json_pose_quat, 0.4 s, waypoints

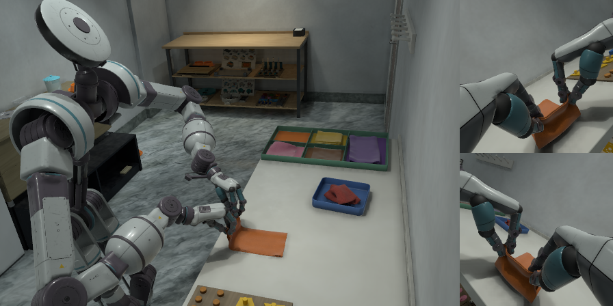R 508 -9 85, 37 29 -88, 86 25 44, 0, tips 20 48 154, 32 63 155, 6 61 154. L 518 90 87, 32 -35 -88, -80 39 -45, 0, tips 21 -47 154, 29 -64 155, 6 -62 154. Base. Camera 832 -1210 1024, -21 87 -45, 98 20 -7
{"right": {"position": [0.508, -0.009, 0.085], "rotation": [0.066, 0.567, 0.788, 0.233], "gripper": 0.000, "thumb": [0.020, 0.048, 0.154], "index": [0.032, 0.063, 0.155], "middle": [0.006, 0.061, 0.154]}, "left": {"position": [0.518, 0.090, 0.087], "rotation": [0.048, -0.497, 0.833, -0.239], "gripper": 0.000, "thumb": [0.021, -0.047, 0.154], "index": [0.029, -0.064, 0.155], "middle": [0.006, -0.062, 0.154]}, "base": [0.000, 0.000, 0.000]}

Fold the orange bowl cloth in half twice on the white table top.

{"right": {"position": [0.531, -0.012, 0.098], "rotation": [0.007, 0.583, 0.789, 0.196], "gripper": 0.001, "thumb": [0.023, 0.065, 0.148], "index": [0.029, 0.050, 0.150], "middle": [0.006, 0.056, 0.152]}, "left": {"position": [0.540, 0.088, 0.099], "rotation": [-0.008, -0.513, 0.835, -0.198], "thumb": [0.023, -0.067, 0.147], "index": [0.029, -0.050, 0.150], "middle": [0.006, -0.057, 0.151]}}
